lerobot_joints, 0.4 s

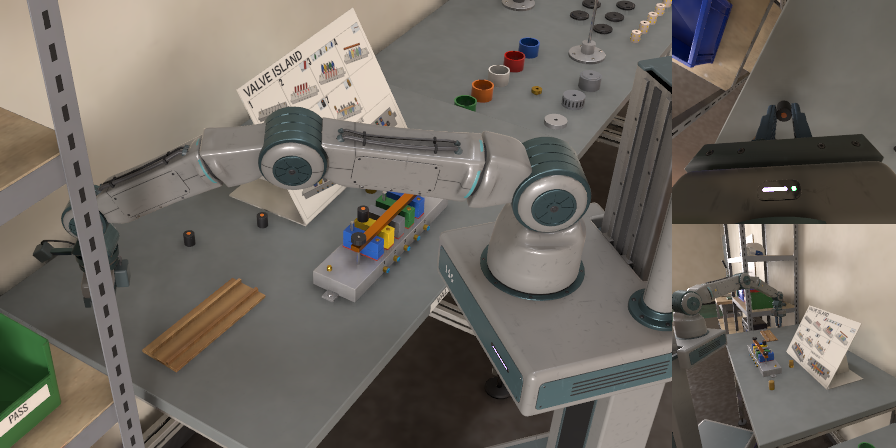R joints 15 74 -8 45 9 61 -11, 726 -222 40, 0 0 -100, -20 -98 0, 21. Torso joints 601. Base. Camera 692 1003 1148, -23 -75 -62, -96 29 0
{"j1.pos": 15.4, "j2.pos": 74.3, "j3.pos": -8.1, "j4.pos": 44.8, "j5.pos": 8.9, "j6.pos": 61.1, "j7.pos": -10.5, "grip.pos": 19, "t1.pos": 601.2, "forward.pos": 0.0, "left.pos": 0.0, "turn_left.pos": 0.0}

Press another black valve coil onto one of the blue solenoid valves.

{"j1.pos": 17.3, "j2.pos": 56.7, "j3.pos": -9.2, "j4.pos": 78.5, "j5.pos": 10.6, "j6.pos": 45.6, "j7.pos": -9.8, "grip.pos": 1, "t1.pos": 601.2, "forward.pos": 0.0, "left.pos": 0.0, "turn_left.pos": 0.0}
